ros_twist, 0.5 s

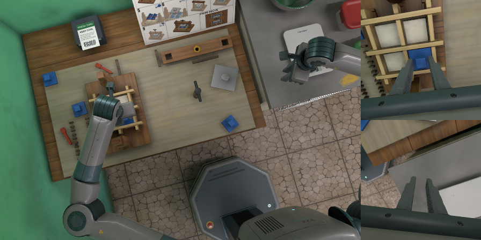R 594 -241 165, 0 0 -100, 85 -53 0, 24. L 632 413 111, 0 0 -100, -6 -100 0, 36. Base. Camera 452 236 1199, 9 -3 -100, -30 -95 0

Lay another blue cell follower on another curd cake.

right_twist: {linear: {x: 0.000, y: 0.000, z: 0.000}, angular: {x: 0.00, y: 0.00, z: 0.00}}
right_gripper: {position: 0.024}
left_twist: {linear: {x: -0.061, y: -0.171, z: 0.058}, angular: {x: -0.02, y: 0.00, z: 0.18}}
left_gripper: {position: 0.039}
cmd_vel: {linear: {x: 0.000, y: 0.000}, angular: {z: 0.000}}
